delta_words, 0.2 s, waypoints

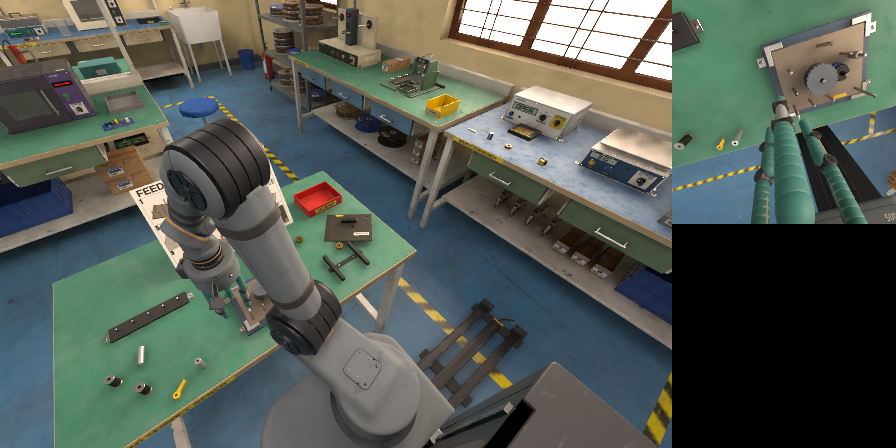R -266 655 341, 0 100 1, 46 0 89, 51. Base. Camera 762, 0 72 69, 100 0 0

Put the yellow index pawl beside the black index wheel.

R left 18 down 3 near 28 ccw 20 close 5 B500500500
